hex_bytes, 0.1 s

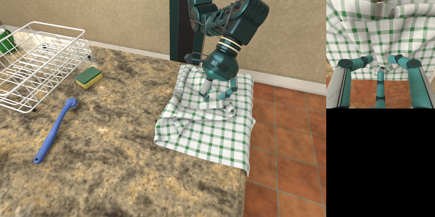R 150 423 389, 0 100 0, 74 0 67, 42, tips 0 -30 152, 25 14 152, -26 15 152. Camera 498, -3 79 61, 100 4 0

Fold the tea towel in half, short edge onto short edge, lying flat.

8C0788805800800800B45800800800800800800800800800
